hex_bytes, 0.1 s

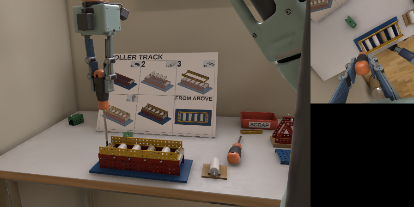R -137 123 673, 0 100 1, 88 1 -47, 31. Base. Camera 347, -1 26 97, 100 3 0

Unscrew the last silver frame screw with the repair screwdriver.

8008008008027F9533D7E800800800
